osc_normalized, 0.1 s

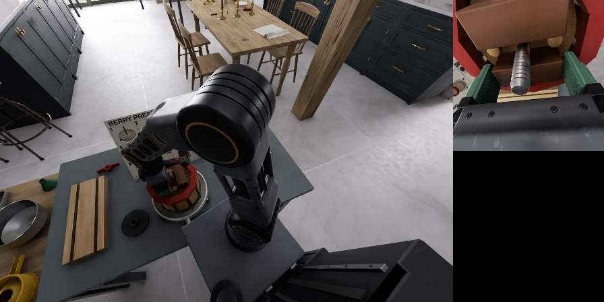R 343 177 964, 0 0 -100, -99 17 0, 92. Base. Camera 0 127 1522, 48 -31 -82, -55 -84 0

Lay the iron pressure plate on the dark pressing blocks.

[0.000, 0.001, 0.055, 0.000, 0.000, 0.000, -1.00, 0.000, 0.000, 0.000]
